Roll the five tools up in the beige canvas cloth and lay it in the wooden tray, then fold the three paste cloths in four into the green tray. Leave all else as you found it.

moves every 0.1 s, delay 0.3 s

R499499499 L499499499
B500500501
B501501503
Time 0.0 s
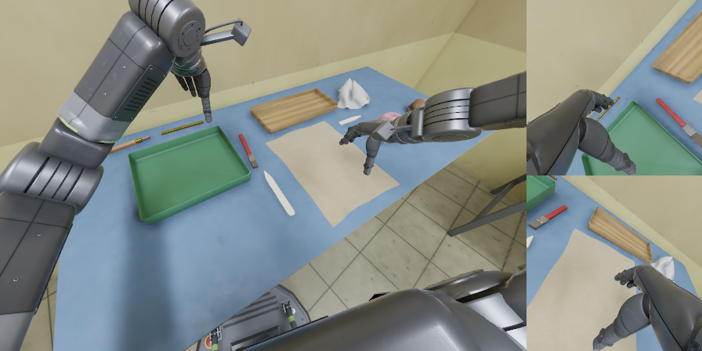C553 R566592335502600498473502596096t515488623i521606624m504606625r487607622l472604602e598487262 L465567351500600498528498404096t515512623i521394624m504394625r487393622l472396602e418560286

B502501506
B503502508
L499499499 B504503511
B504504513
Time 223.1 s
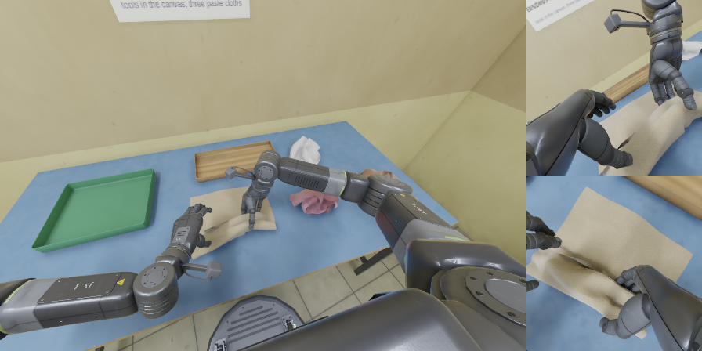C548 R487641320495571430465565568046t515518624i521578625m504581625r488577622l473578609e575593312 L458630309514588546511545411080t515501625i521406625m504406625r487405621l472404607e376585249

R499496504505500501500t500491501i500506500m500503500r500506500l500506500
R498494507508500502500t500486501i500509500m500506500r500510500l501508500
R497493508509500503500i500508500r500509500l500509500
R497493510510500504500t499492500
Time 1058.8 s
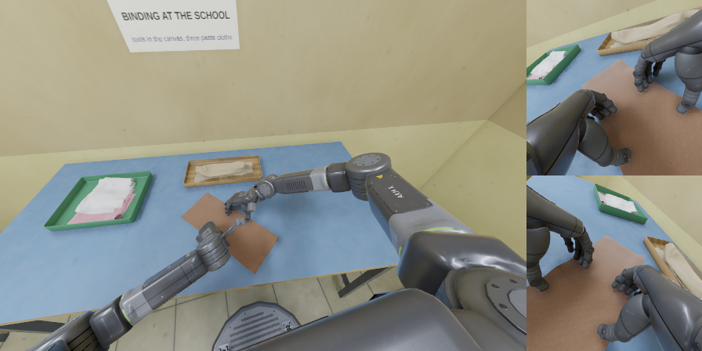C546 R470665345488597480408496539063t515507624i521585625m504586625r487587622l472583610e564581322 L459665322516597520570503429063t515494624i521416625m504415625r488414621l473417609e406620245

Rt499506500i500495500m500495500r500495500l500497500 Lt499494500i500505500m500505500r499505500l500505500
Rt499506500i500495500m500495500r500495500l500497500 Lt499494500i500505500m500505500r499505500l500504500
Ri500495500m500495500r500495500l500497500 Lt499494500i500505500m500505500r499505500l500505500
Rt499505500i500495500m500495500r500495500l500497500 L499504499t499494500i500504500m500505500r500505500l500505500
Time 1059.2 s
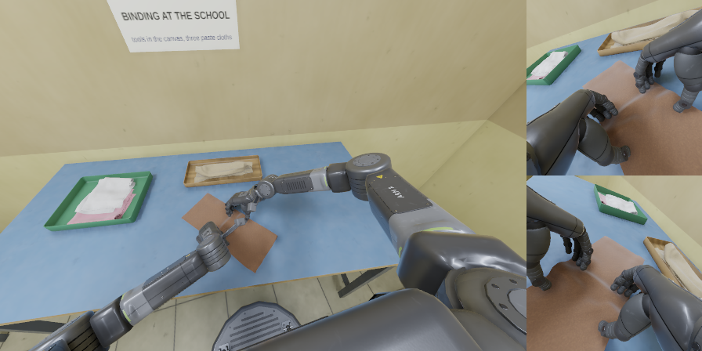C546 R470665345487597480408496539056t516510624i521580625m504582625r488583622l472580610e564581322 L459665322516597520570503429055t516491624i521421625m504419625r488417622l473422609e406620245

Rt500505500i500495500m500495500r500495500l500496500 Lt499495500i500504500m500505500r500505500l500505500
Ri500495500m500495500r500495500 Lt499495500i500504500m500505500r500505500l500505500
Rt500505500i500495500m500495500r500495500l500496500 Lt499495500i500504500m499506499r500505500l500505500
Rt499504500i500495500m500495500r500495500l500496500 Lt499495500i500504500r500505500l500505500
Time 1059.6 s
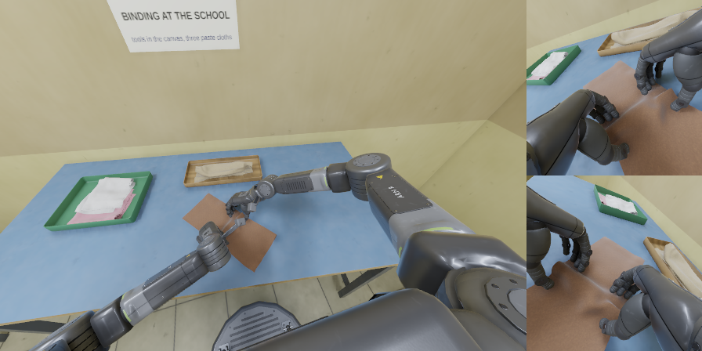C546 R470665345487597480408496539045t515515624i521573625m504576625r488578621l472576610e564581322 L459665322516597520570504429045t516486624i521428625m504425626r488423621l472428609e406620245

Rt499505500i500495500m499495500r500495500l500496500 Lt499495500i500504500m500505500r500505500l500505500
Ri500495500m499495500r500495500l500495500 Lt499495500i500504500m500505500l500505500
Rt500505500i500495500m499495500r499495500l500495500 Lt499495500i500504500r499504500l500505500
R502503500t500505500i500495500m500495500r499496500l500494500 Lt499495500i500504500m500505500r499504500l500505500
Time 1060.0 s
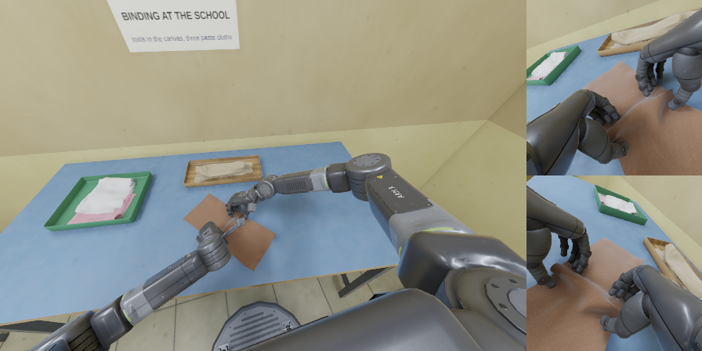C546 R470665345487597480408496539035t515519624i521567625m505572625r488573621l472571610e564581322 L459665322516597520570504429036t516483624i521433625m504431625r488427621l472434609e406620245

Rt500505500i500495500m500495500r500496500l500494500 Lt499495500i500504500m500505500r499504500l500505500
Rt500505500i500495500m500495500r500495500l500494500 Lt499494500i500505500m500505500r500504500l500505500
Rt500505500i500495500m500495500l501494500 Lt499494500i500505500m500505500r500504500l500506500
Rt500505500i500494500m500495500r500496500l501494500 Lt500494500i500505500m500505500r500504500l500506500
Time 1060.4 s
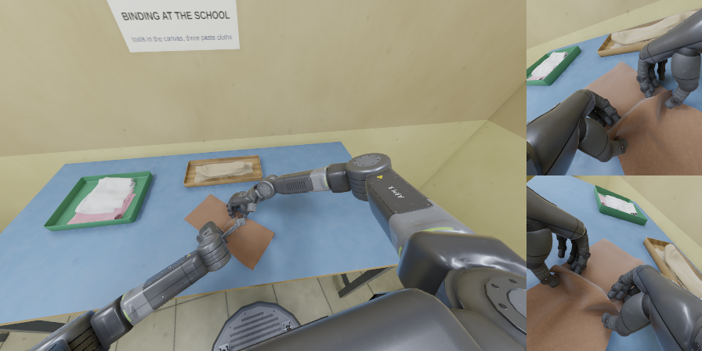C546 R470665345487597480408495539025t515524624i521561625m504567625r487568621l472564610e564581322 L459665322516597521570504429028t516479624i521437625m504435625r488431621l472441609e406620245

Rt500505500i500494500m500495500r500496500l500494500 Lt500494500i500505500m500505500r500504500l501506500
Rt500505500i500494500m500495500r500496500l500494500 Lt500494500i500505500m500505500r500504500
Rt500505500i500493499m499495500r500496500l500494499 Lt499494500i500505500m500505500r500504500
Rt500506500i500493498m499495500r500496500l500495499 Lt499494500i500506500m499500500r499504500l500501500
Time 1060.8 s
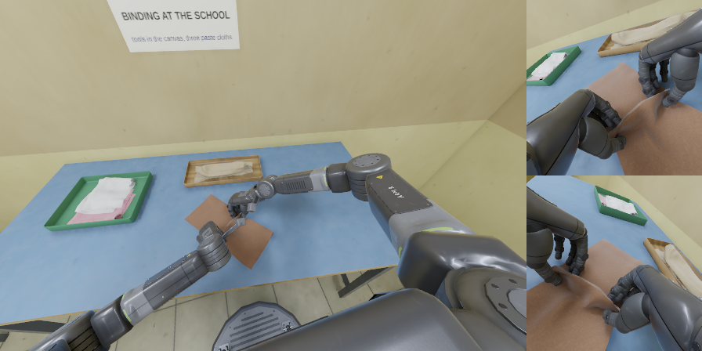C546 R470665345487597480408495539016t515528624i521556626m504563625r488564621l473558610e564581322 L459665323516597521570504429018t515474624i521442625m504439625r488435621l472447609e406620245

Rt499506500m499500500r500496500 Lt500494500i500506499m500499500r499504500
Rt500507500r500496500 Lt500493500i500506499r500504500
Rr500495500 Lt500492499r500504500
Rt500508498m500497500r500491500 Lt500492498m500502500r500501500
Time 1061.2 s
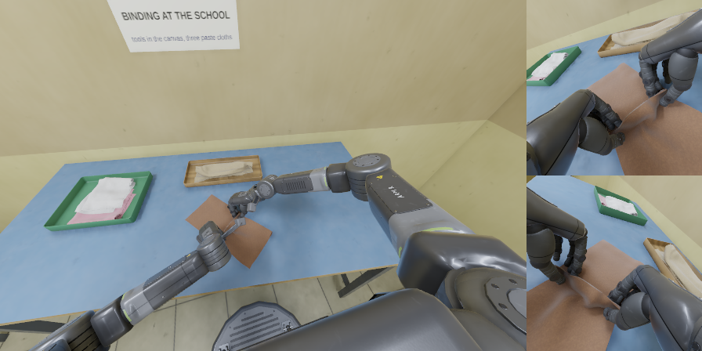C546 R470665345487597480408495539007t515532625i521550626m504559626r488559621l472550609e564581322 L459665323516596521570504429008t515468625i521448626m504442625r488439621l473451609e406620245

R503504501500500499500t500512496i499493498m500495499r500499500 Lt500487496i499507497m500504499
Rt501514495i499492497m500494499r500498499 Lt501485495i498509497m500505499r500501499
Rr500498499
Ri499492497r500499500
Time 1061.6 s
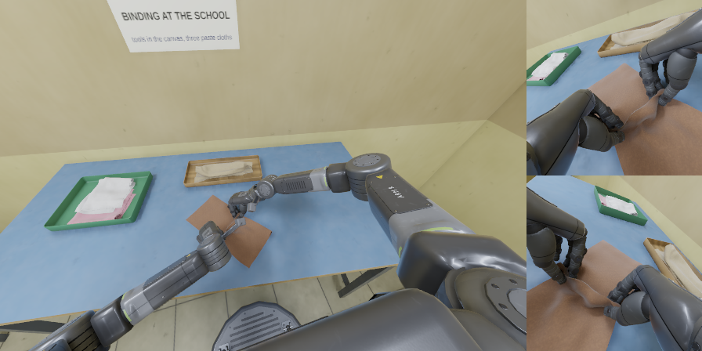C546 R470665345487597480408495539004t515535626i522550626m504558625r488554622l472549609e564581322 L459665323516597521570504429006t515467626i522449626m504441625r488441622l472451610e406620245

R504504500
Rt501515495 Lt501485496
R504503500t501521492i498489495m501495498r500499499 L499504497t502479493i499512495m500506498
R504501501t502524491i498487495 L499502497t502476491i499514494m500507497
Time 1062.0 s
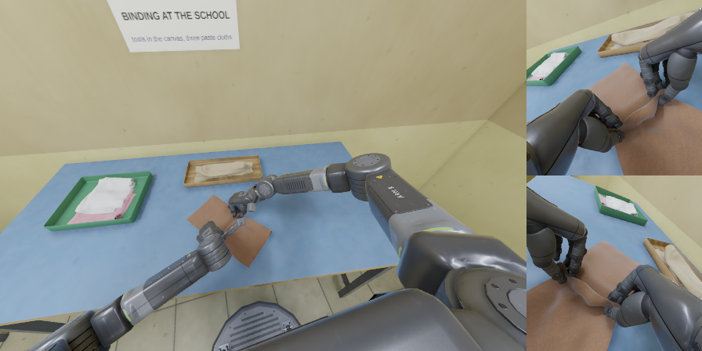C546 R470665345487597480408495539003t516535625i522549625m504556625r488554621l472549609e564581322 L459665323516596521570504429005t515466625i521449626m505442626r488441621l472451610e406620245

R504499501 L499499497t502476491
R503496501e500492503 L498497497
R502493501t501523491i493489495e500491503 L498494498
R501491500 L499492498
R501490500 L499491498t501477491
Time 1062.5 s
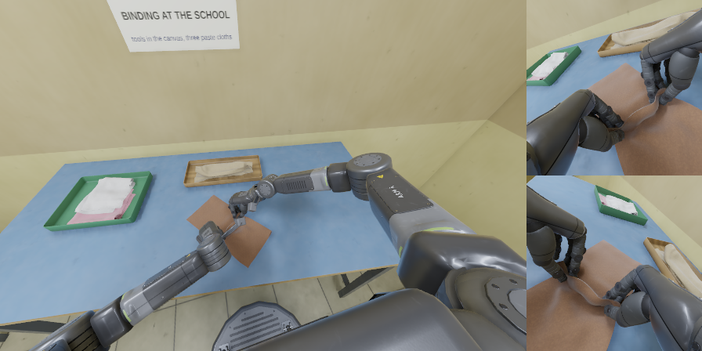C546 R471664345487597480408496539001t516536625i527549625m505556625r488552620l472549609e564580322 L459664322516597520570504429002t516464625i524449626m504444625r488441621l472451610e406620245

R502490501 L499491497
R502491501i495486494 L499491497
R502492501 L499492497
R502494501 L499495498
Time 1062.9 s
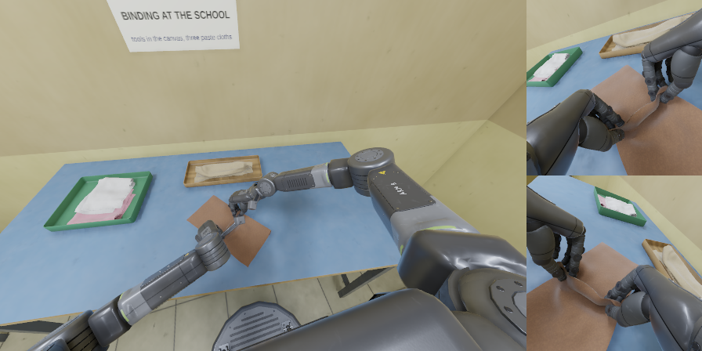C546 R471662345487597480408496539001t515537624i524550626m505556625r488552620l472549609e565578322 L459662322516597520570503429002t516464625i525449626m504444625r488441621l472451610e406620245

R502495502 L498496498
hold
hold
R502498502
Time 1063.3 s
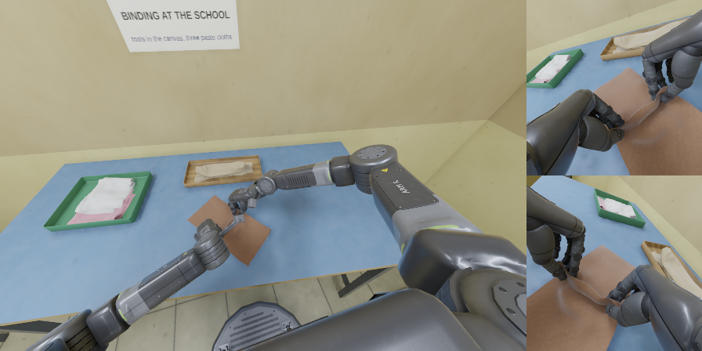C546 R471659344487597479408496539001t513538624i521552626m505556625r488552620l472549609e566576323 L459660321516597520570503429002t516463625i525449626m504444625r488441621l472451610e405620245

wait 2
Lt501479492i495514494m500504498
Lt500488495i496505497m500499499r500497500l499495500
Lt499504499i497493500m500491501r500492501l499486501
Lt499512500i497489499m500487501r500489501l499477500
Lt499515501i499483500m500488501l501483500
Li499486499m500493500l501492499
